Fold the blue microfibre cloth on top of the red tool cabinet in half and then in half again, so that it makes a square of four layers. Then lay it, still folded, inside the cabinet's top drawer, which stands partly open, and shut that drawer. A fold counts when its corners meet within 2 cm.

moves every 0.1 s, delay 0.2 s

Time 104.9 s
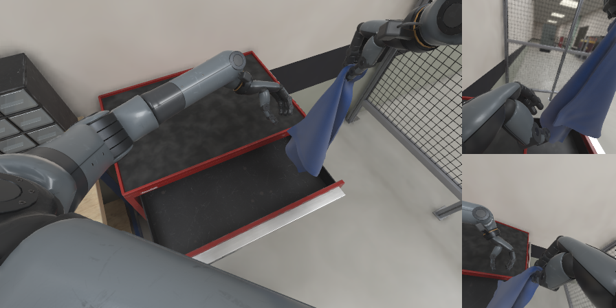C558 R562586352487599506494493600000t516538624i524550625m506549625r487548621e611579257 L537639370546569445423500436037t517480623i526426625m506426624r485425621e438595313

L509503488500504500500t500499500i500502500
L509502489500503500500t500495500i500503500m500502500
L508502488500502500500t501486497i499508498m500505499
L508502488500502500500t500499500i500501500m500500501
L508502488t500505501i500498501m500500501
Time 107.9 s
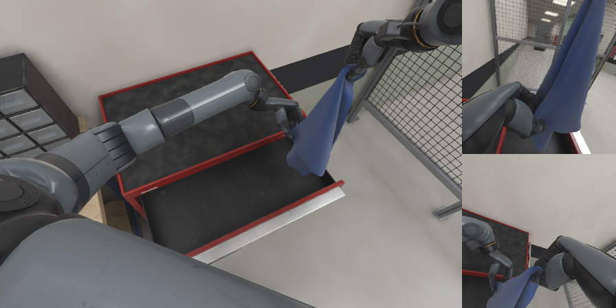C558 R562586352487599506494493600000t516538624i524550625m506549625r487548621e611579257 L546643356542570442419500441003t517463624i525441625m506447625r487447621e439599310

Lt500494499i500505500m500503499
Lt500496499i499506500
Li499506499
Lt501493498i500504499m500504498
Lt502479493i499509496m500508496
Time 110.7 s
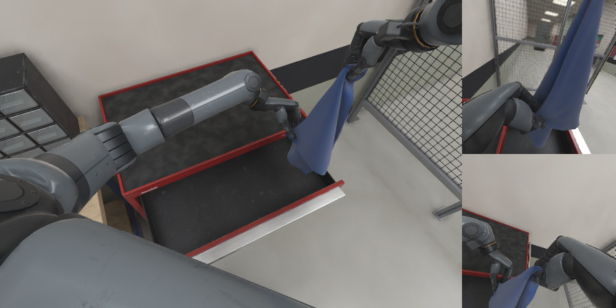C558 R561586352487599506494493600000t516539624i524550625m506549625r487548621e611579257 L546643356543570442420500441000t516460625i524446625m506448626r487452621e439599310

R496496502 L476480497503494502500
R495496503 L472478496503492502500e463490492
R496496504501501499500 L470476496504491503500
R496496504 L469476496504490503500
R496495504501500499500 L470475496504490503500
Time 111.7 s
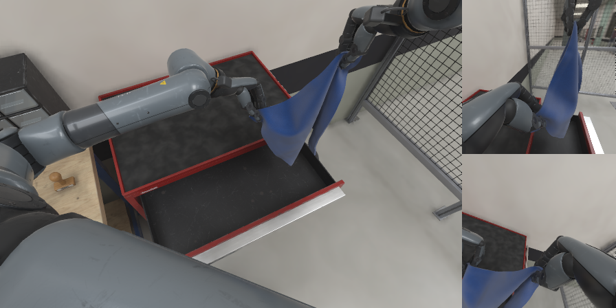C558 R558581357490599509495490599000t516539624i524550625m506549625r487548621e609576262 L516620354548582469443502418000t516460624i524446625m506448626r487452621e405590299

R491496510502501499500 L472472503503490507500
R491497511502501499500 L474473504503490507500
R491497511502501499500 L475472505503489507500
R490498511502501499500 L476473506504489507500
R490497512502500499500e490499511 L477474506504489507500
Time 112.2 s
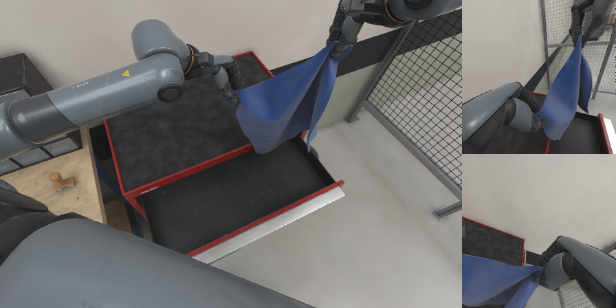C558 R553579362492599513496487599000t516539624i524550625m506549625r487548621e606574267 L501605355543589483460502408000t516460624i524446625m506448626r487452621e394579294

R491498512502500498500 L479477506503489507500
R490499513503501499500 L480480508503489507500
R486501519504501500500 L478483514503490506500
R482502524505500500500 L476487520503491505500
R478503528507500500500e486492515 L475492525503492506500
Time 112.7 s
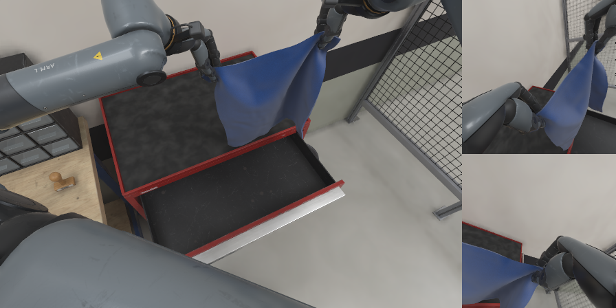C558 R547579370494598517497483598000t516539624i524550625m506549625r487548621e601573272 L489592360534594497480505402000t515460624i524446625m506448626r487452621e390569292

R477505531507500500500e485490515 L475495528503492506500
R477505531507500501500e483491515 L477496528503491506500
R477505531507500501500e483489514 L478497528503491506500
R478505531508501501500e480492514 L478497527503492506500
R479504531508501501500e479490514 L477496527503492506500
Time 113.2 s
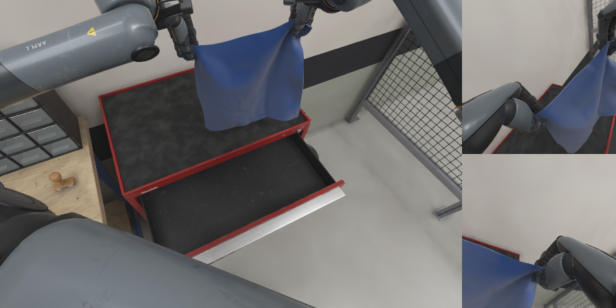C558 R535581386493596527497472596000t516539624i524550625m506549625r487548621e593568280 L475588374523597507495508400000t515460624i524446625m506448626r487452621e389564293

R479505529507500501500e478488514 L478496526503491506500
R479504529507500500500e475490513 L479497526503491506500
R480504527507500501500e476487512 L481498524503492505500
R482504525507500501500e476487511 L482498522503493505500
R485503522506500501500 L484497519503494504500
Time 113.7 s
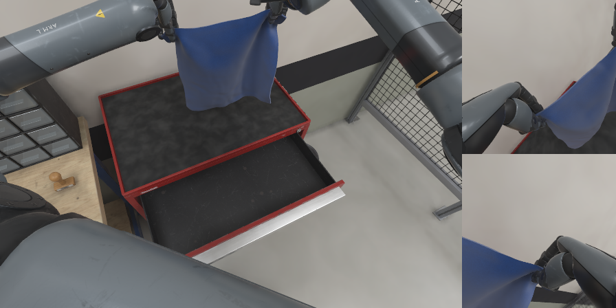C558 R523583403493592539498461592000t516539624i524550625m506549625r487548621e580562288 L462587389511598515510514401000t515459624i524446625m506447626r487452621e392563298

R486503519505500500500t506537481 L486497517502495504500
R488503516504501500500e477488506 L488497515502495503500
R490502514504501501500e478488506 L490499512502496503500
R492501513504500501500e480491504 L491499510502497502500
R494501509e483493503 L493499508501497502500
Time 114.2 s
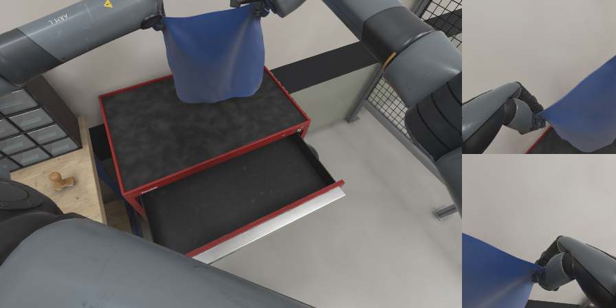C558 R515585414492588547499453588000t516539624i524550625m506549625r487548621e566556293 L454585399502598519519518404000t515459624i524446625m506447626r487452621e395563302

R497500505 L497499504
R499499501501500500500
hold
hold
hold
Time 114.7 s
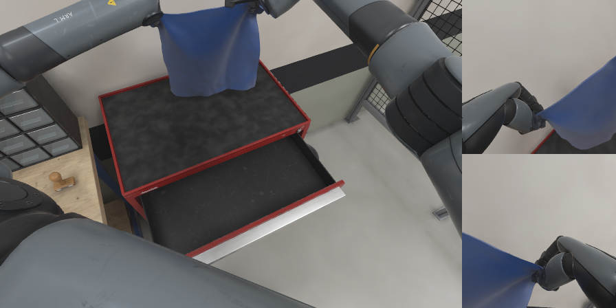C558 R513586418492587549499450587000t516539624i524550625m506549625r487548621e559553294 L452585402499598520522520404000t515459624i524446625m506447627r487452621e396564303

R500500500
hold
hold
L500499500
hold
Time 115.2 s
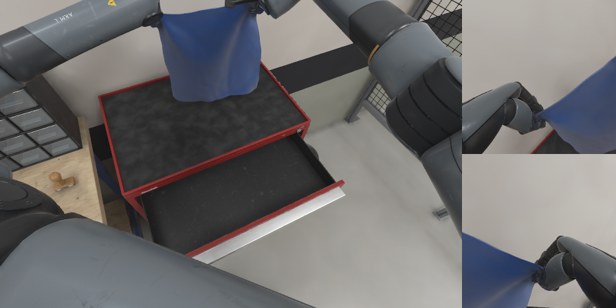C558 R513586418492587549499450587000t516539624i524550625m506549625r487548621e559553294 L452585402499598520522520404000t515459624i524446625m506447627r487452621e396564303

hold
hold
hold
hold
hold
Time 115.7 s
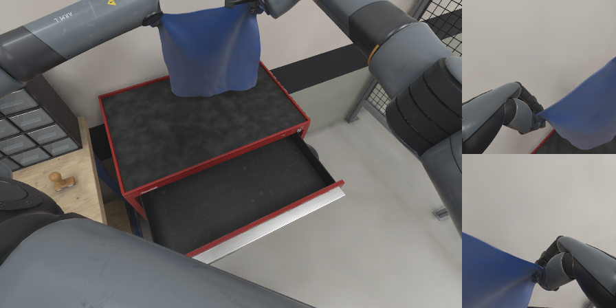C558 R513586418492587549499450587000t516539624i524550625m506549625r487548621e559553294 L451585402499598520522520404000t515459624i524446625m506447627r487452621e396564303

hold
hold
hold
hold
hold
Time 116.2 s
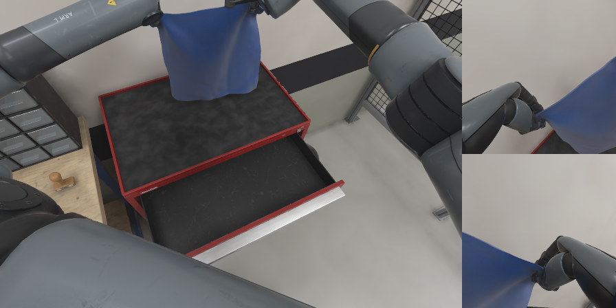C558 R513586418492587549499450587000t516539624i524550625m506549625r487548621e559553294 L452585402499598520522520404000t515459624i524446625m506447627r487452621e396564303

hold
hold
hold
hold
hold
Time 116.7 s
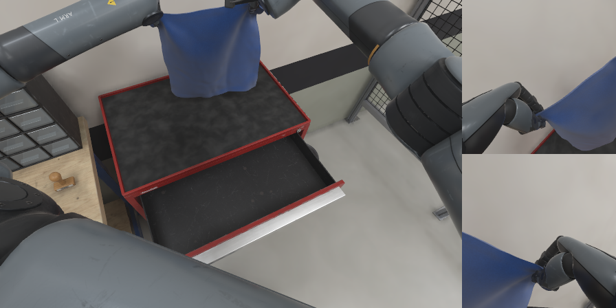C558 R513586418492587549499450587000t516539624i524550625m506549625r487548621e559553294 L452585402499598520522520404000t515459624i524446625m506447627r487452621e396564303

hold
hold
hold
hold
hold
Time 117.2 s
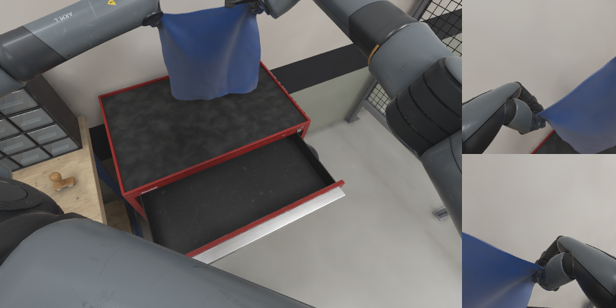C558 R513586418492587549499450587000t516539624i524550625m506549625r487548621e559553294 L452585402499598520522520404000t515459624i524446625m506447627r487452621e396564303

hold
hold
hold
hold
hold
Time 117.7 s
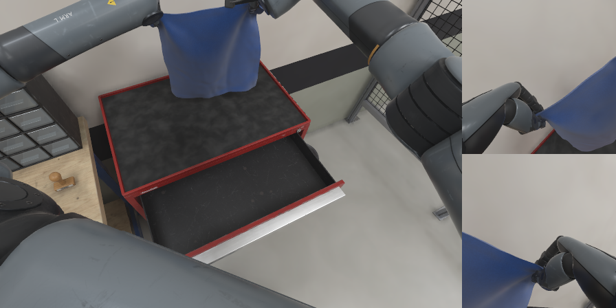C558 R513586418492587549499450587000t516539624i524550625m506549625r487548621e559553294 L452585402499598520522520404000t515459624i524446625m506447627r487452621e396564303

hold
hold
hold
hold
hold
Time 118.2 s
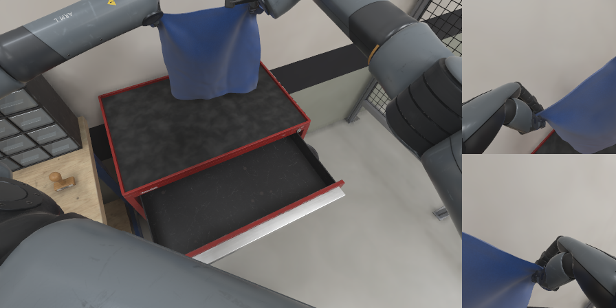C558 R513586418492587549499450587000t516539624i524550625m506549625r487548621e559553294 L452585402499598520522520404000t515459624i524446625m506447627r487452621e396564303

hold
hold
hold
hold
hold
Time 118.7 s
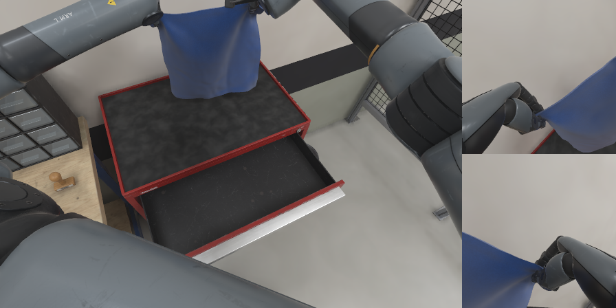C558 R513586418492587549499450587000t516539624i524550625m506549625r487548621e559553294 L452585402499598520522520404000t515459624i524446625m506447627r487452621e396564303

hold
hold
hold
hold
hold
hold
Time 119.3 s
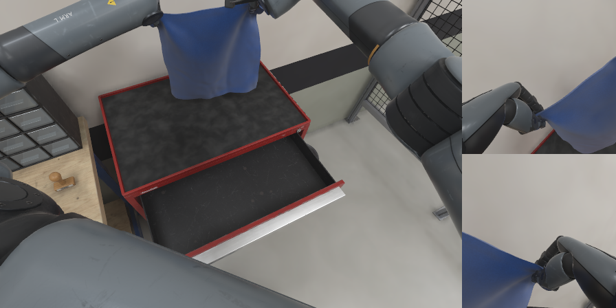C558 R513586418492587549499450587000t516539624i524550625m506549625r487548621e559553294 L452585402499598520522520404000t515459624i524446625m506447627r487452621e396564303

R501510497 L500510497
R502520495e507505499 L501520495
R503526491499500500500e511507498 L503525491
R503526487497500499500e514508497 L504526487499499500500
R505526481495499499500 L505525481497499500500
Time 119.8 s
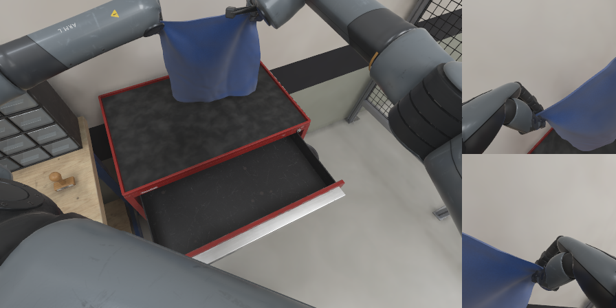C558 R513591416492587549499450587000t516539624i524550625m506549625r487548621e561555294 L452591401499598520522520404000t515459624i524446625m506447627r487452621e396565302

R507522477493499499500 L506522477496499500500
R507518475492499499500 L507519474496499500500
R507518473492499498500 L508518473496499499500e494500492
R507517473493499498500 L507517473496499500500
R507516473492499498500 L507517473496499500500
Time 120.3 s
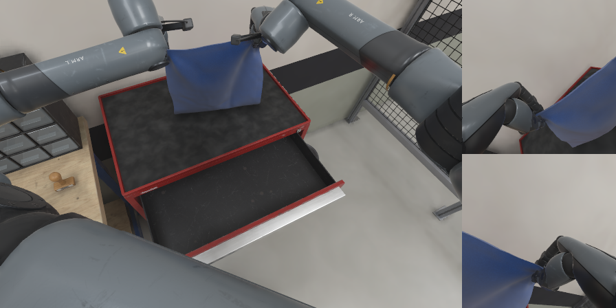C558 R516604405493592540497460592000t516539624i524550625m506549625r487548621e571559292 L455604389499599515523514404000t515459624i524446625m506447627r487452621e393568298

R507516473492499498500 L507516473496499500500
R507516473492499498500 L507515472496499500500
R507515472492499498500 L508515471495499500500
R507514472492499499500 L508515471495499500500
R507513473493499499500 L507514473496499500500
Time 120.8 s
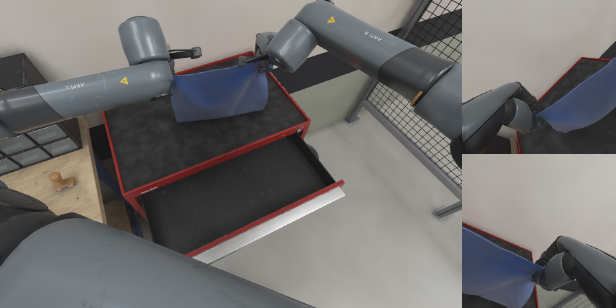C558 R520613390496596527494473596000t516539624i524550625m506549625r487548621e582561288 L459613374499600508525508404000t515459624i524446625m506447627r487452621e390569294

R507511475493499498500 L507512475496499499500
R505510480494499498500 L505510479497499499500
R504508485495500499500 L504507485498499500500e499499499
R502504491 L502504491e501499501
hold
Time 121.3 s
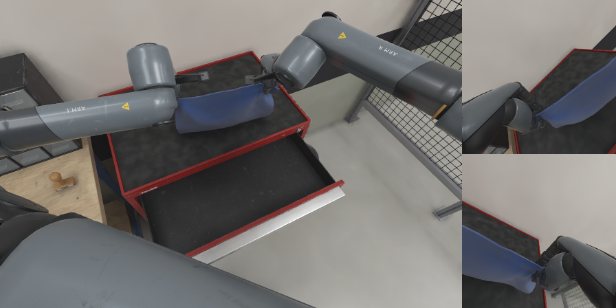C558 R524620376499599516492484598000t516539624i524550625m506549625r487548621e590562284 L462619361500600501527501404000t515459624i524446625m506447627r487452621e389572291

L500500500499500500500
hold
hold
hold
hold
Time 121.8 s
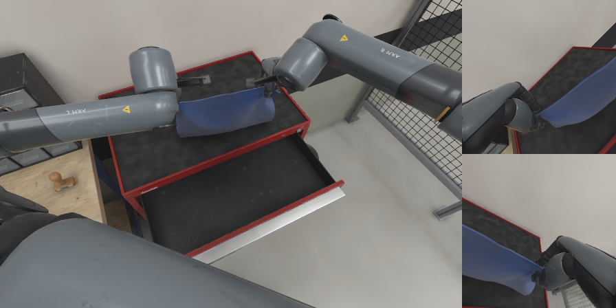C558 R524621375499599514492486599000t516539624i524550625m506549625r487548621e591562283 L463620360500600500528500404000t515459624i524446625m506447627r487452621e389572291

R500500500
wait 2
L500501500
R500505500e500507500 L500505500e500505500
R500513500e500516500 L500513499e500513500
R500521499e500522500 L500520500e500520500
R500524500e500523500 L500524500e500523500
R500526500e500524500 L500526500e500524499
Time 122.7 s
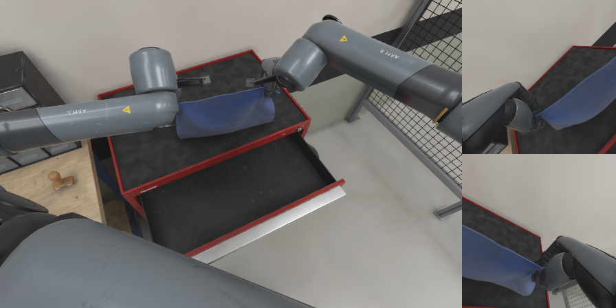C558 R524621375499599514492486599000t516539624i524550625m506549625r487548621e591563283 L463620360500600500527500404000t515459624i524446625m506447627r487452621e389572291

R500524500e500523500 L500524500e500523500
R500518500e501520500 L500518500e500520500
R501510499e501513500 L500510500e500514500
Le500505500
R500499500
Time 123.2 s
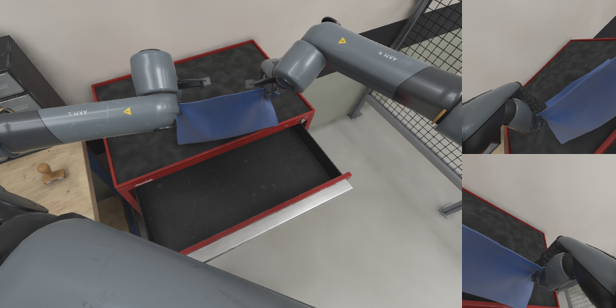C558 R524621375499599514492486599000t516539624i524550625m506549625r487548621e591563283 L463621360500600500528500404000t515459624i524446625m506447627r487452621e389572291

hold
hold
hold
hold
L500499499
Re501502500 Le499502501
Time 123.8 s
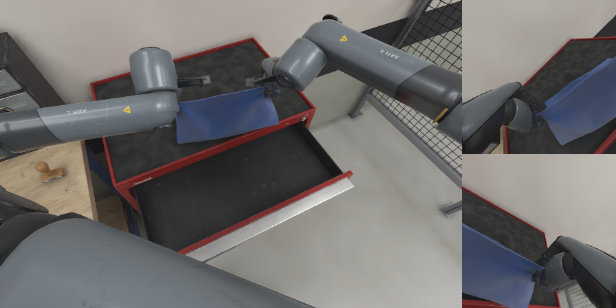C558 R524621375499599514492486599000t516539624i524550625m506549625r487548621e591563283 L463620360500600500528500404000t515459624i524446625m506447627r487452621e389572291

R500499499
Re502506500 Le500506501
Re502508500 Le500508502
Re502510500 Le499511502
Re502510500 L500498501e500511503
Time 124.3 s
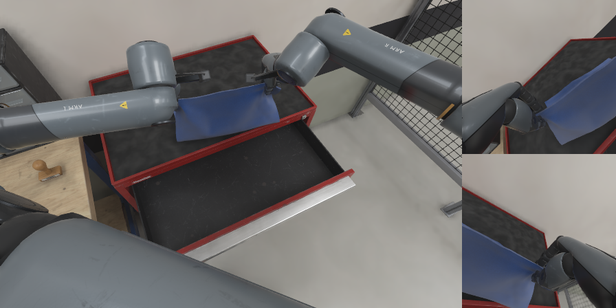C558 R524617375499599514492486599000t516539624i524550625m506549625r487548621e592560283 L463617359500600500527500404000t515459624i524446625m506447627r487452621e389570291

Re502511500 Le500512503
Re501511500 Le500512503
Re501511501 Le500512503
Re501511501 L500500500e500514503
Re501511501 Le501514503
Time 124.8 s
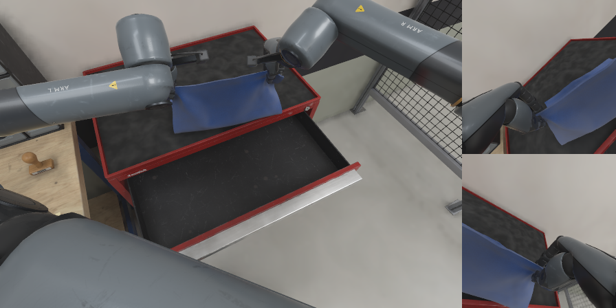C558 R524607375499599514492486599000t516539624i524550625m506549625r487548621e593556283 L463606360500600500527500404000t515459624i524446625m506447627r487452621e389566292

Re500510500 Le501512503
Re500509500 Le501511503
R501500500e500508500 L501501500e501510503
R500501500e500506500 Le501507502
Re500504500 L500500500e500504501
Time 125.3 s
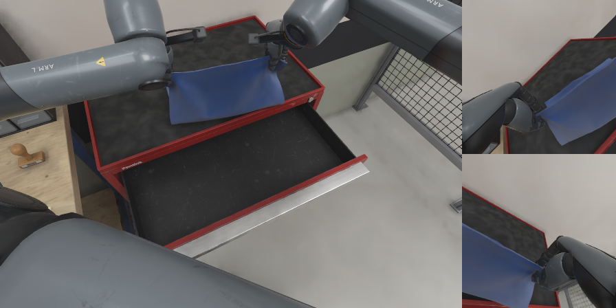C558 R524596375499599514492486599000t516539624i524550625m506549625r487548621e593551283 L463596360500600500527500404000t515459624i524446625m506447627r487452621e389562293

Le501503501
hold
hold
hold
hold
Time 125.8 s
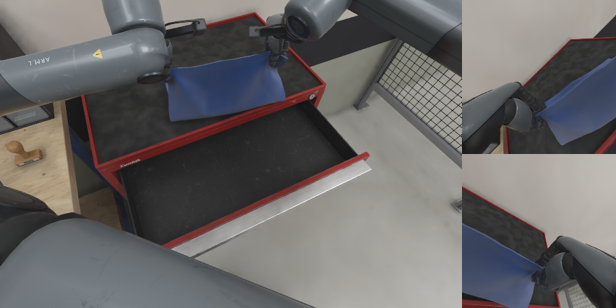C558 R524594375499599514492486599000t516539624i524550625m506549625r487548621e593551283 L463594360500600500527500404000t515459624i524446625m506447627r487452621e389563294

hold
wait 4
R498509507499499500500 L497509508
R495518514498498500500 L494519517
R492525519497498500500 L491525522500501500500
R492526521497499499500 L490527524
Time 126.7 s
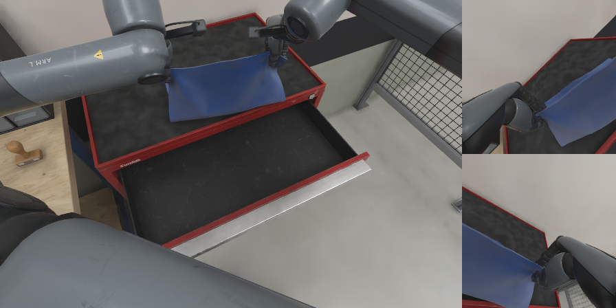C558 R524596376499599514492486599000t516539624i524550625m506549625r487548621e592552284 L462595361500600500527500404000t515459624i524446625m506447627r487452621e389563294

R492526520498499499500 L491527523500501500500
R493526520498499500500 L492526522
R494526522498499500500 L494526522501501500500
R495524523498498500500 L495526521501502499500
R495523522498498500500 L495524519
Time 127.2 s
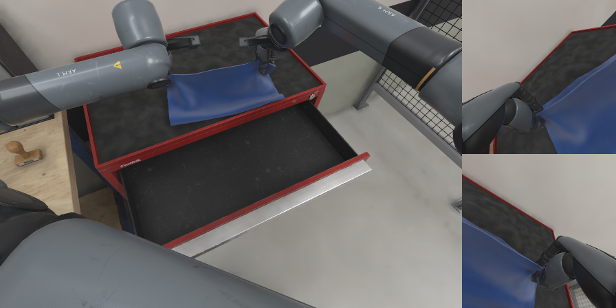C558 R520610387500600508489492599000t516539624i524550625m506549625r487548621e579558290 L458609373500600499526499403000t515459624i524446625m506447627r487452621e391569294

R496520519499499500500 L496520517
R496515514 L497515513
R498511510500500500500 L498511509
R499505506 L499506504500501500500
hold
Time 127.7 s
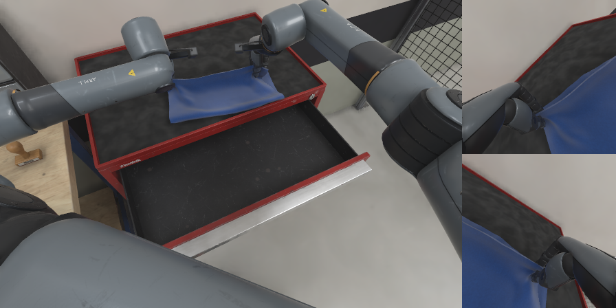C558 R517622397499600503487496599000t516539624i524550625m506549625r487548621e561562293 L456621383501600500524499403000t515459624i524446625m506447627r487452621e394575296

L500499500501500500500
hold
hold
hold
hold
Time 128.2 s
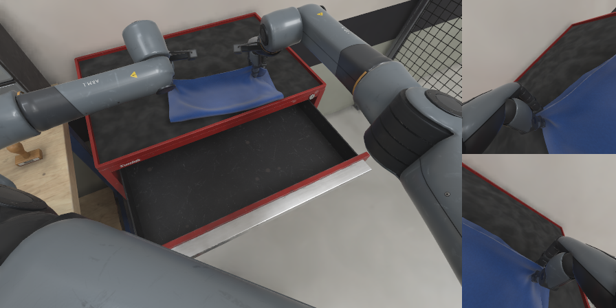C558 R517623398499600504487496599000t516539624i524550625m506549625r487548621e557563293 L455623385501600500523500403000t515459624i524446625m506447627r487452621e394575296

hold
L500500500
hold
Rt505535482i498479489m500489493 Lt507465482i498520490m500514492r500499500
Rt503520491i499491496m500499497r499507500 Lt504483492i500506496m500501496r499489501
Rt501498498i501509500m500510499r499513501 Lt502510499i501487500m500486499r498479501
Rt500487500i501515501m500516500r499515500 Lt502524500i502478500m500478499r498477500
Rt500484500i502518500m500517500 Lt502528500i502477500m500480499
Ri501513499r499508499 Lt500519500i501486499m500487499r499491499
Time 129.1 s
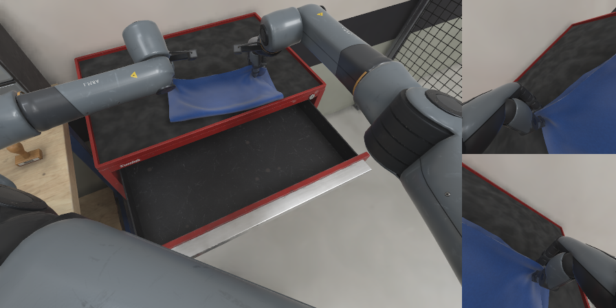C558 R517623398499600504487496599000t516539623i524553625m506553624r487554621e557563293 L455623385501600500523500403000t515459623i524444625m506443625r487443622e394575296

Rt500495500i500505499m500504500r499506500 Lt500507500i500496500r499493499
Ri500500499 Lm500499500
Ri500499500r500502500 Lt500499500i500501500r500497500
Rt500501500i500499500
hold
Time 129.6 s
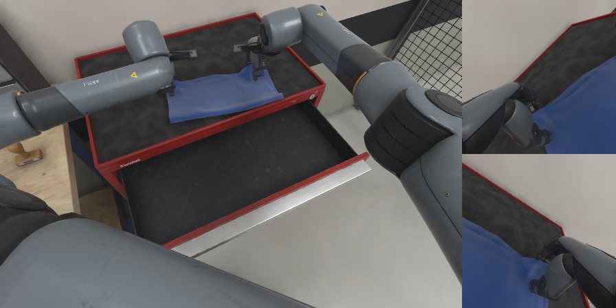C558 R517623398499600504487496599028t517525623i526569624m506569625r486568621e557563293 L455623385501600500523500403046t517484624i526423625m506423624r485423621e394575296

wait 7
R501501500 L500501500
R500503501501500500500 L500503502
R499504502503500500500 L499504504
R499503505505500501500 L498502508
R499500507507500502500 L498501512
R498498508509500502500 L497500514
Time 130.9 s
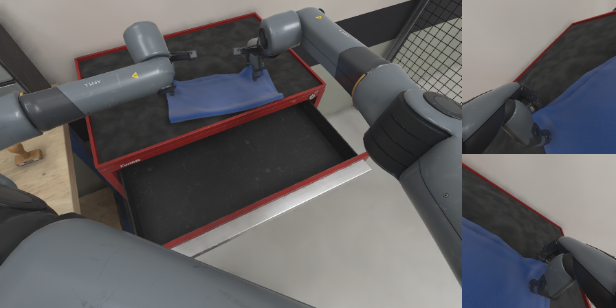C558 R517624399499600507487493599027t517525623i525568624m506568625r486568621e557563293 L455624386501600500523500403044t517483623i526423625m506423624r485422621e395576297

R498498508510500502500 L497500514
R498499509509500502500 L497500515
R498499508509500502500 L497500514
R498498507508500502500 L497499512
R499497505506500501500 L498497509
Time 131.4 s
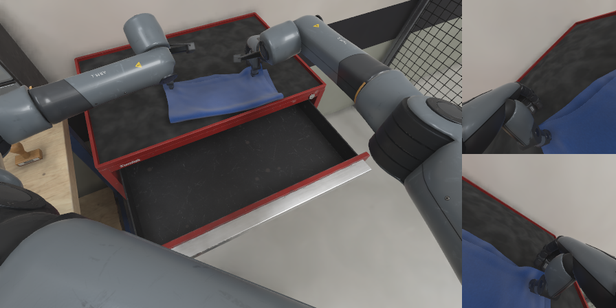C558 R515624405496597523487477596027t517525623i525568624m506568625r486568621e559565292 L453624394501600500523500403044t517483623i526423625m506423624r485422621e398577300

R500493503 L499493505
R501487501 L501487502e499492504
R501478497 L504478501
R506474491 L511475500500504501500
R519477483499503500500 L526480497499514501500
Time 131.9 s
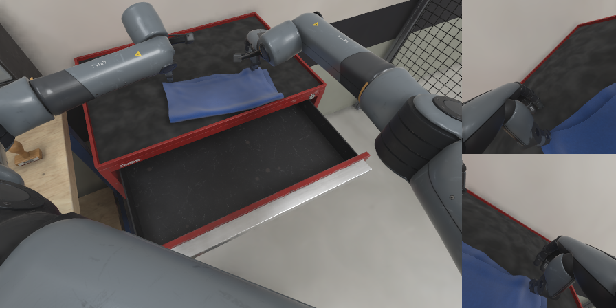C558 R515619407494595530488470595027t517525623i525568624m506568625r486568621e561564292 L453620397501600500523500403044t517483623i526423625m506423624r485422621e399576302

R531483476497506500500e546492489 L538488495499522501500
R537487473496508500500 L544492495499526500500
R539489472496508500500 L546495494499528500500
R538490472496508500500 L546496494499529500500
R538490471496508500500 L546496494499529500500
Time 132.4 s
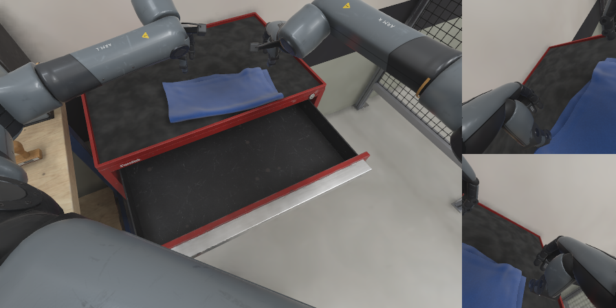C558 R528608396497596527497472596027t517525623i525568624m506568625r486568621e581559289 L470612396499600499489499401044t517483623i526423625m506423624r485422621e402573307

R538490471496508500500 L545496494499528500500
R540489471495508500500 L547495494499529500500
R539489472495508500500 L546495494500529500500
R539490472496508499500 L545497495500528500500
R541492472496508499500 L543501497499527501500
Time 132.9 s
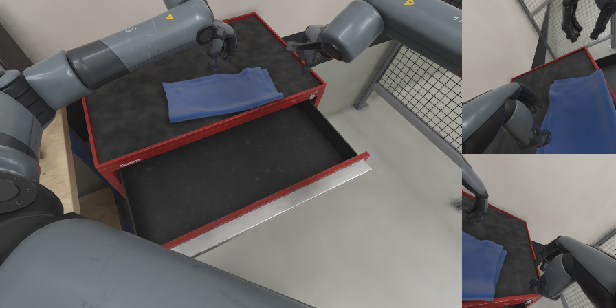C558 R550602381500598522511478597027t517525623i525568624m506568625r486568621e601553277 L495610392497600498439497421044t517483623i526423625m506423624r485422621e413574315

R542493473496507500500 L540503500499526501500
R542496474496506500500 L533508502499522500500
R539498477497506500500 L527511504500518500500
R534498480497505500500 L522511504500516500500
R529498483498504500500 L519509504500514500500
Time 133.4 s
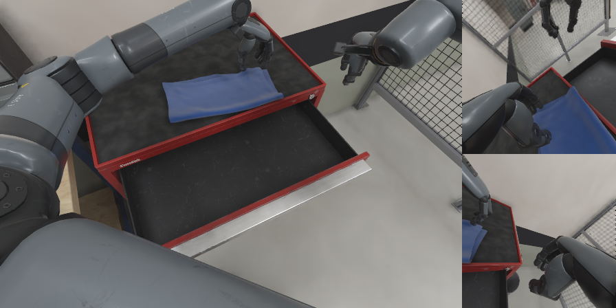C558 R572599366503599516524483596027t517525623i525568624m506568625r486568621e614548263 L516612392495600498410495458044t517483623i526423625m506423625r485422621e430574323

R524499485498503500500 L515507504500511500500
R518500489498502500500 L512505503500508500500
R510499495 L506503501
R502499499
hold
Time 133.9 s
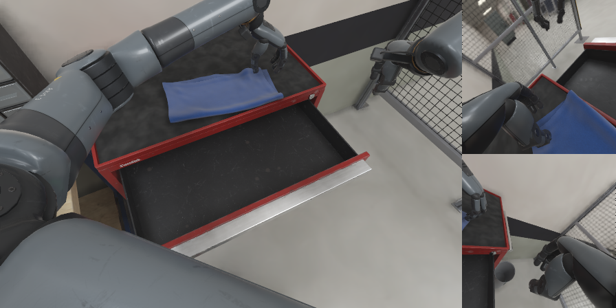C558 R585598358504599513530486594027t517525623i525568624m506568625r486568621e621546252 L525616394494600499403494478044t517483623i526423625m506423625r485422621e443573326

hold
hold
hold
L501504500
L502510500
